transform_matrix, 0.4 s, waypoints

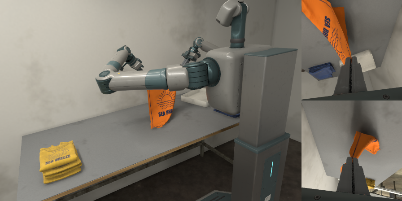R 637 -85 312, 8 64 -76, -99 0 -11, 2. L 641 189 312, 7 -62 -78, 100 0 9, 2. Base. Camera -636 835 665, 84 -43 -34, -48 -87 -8
right matrix: 0.069 -0.994 0.081 0.637 -0.767 -0.001 0.641 -0.085 -0.637 -0.106 -0.763 0.312; gripper: 0.002
left matrix: 0.057 0.996 0.075 0.641 0.781 0.002 -0.624 0.189 -0.621 0.094 -0.778 0.312; gripper: 0.002
base: 0.000 0.000 0.000

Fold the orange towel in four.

right matrix: 0.044 -0.997 0.060 0.673 -0.786 0.003 0.618 -0.082 -0.617 -0.074 -0.784 0.372; gripper: 0.000
left matrix: 0.062 0.995 0.083 0.668 0.772 0.005 -0.636 0.197 -0.633 0.104 -0.767 0.372; gripper: 0.000
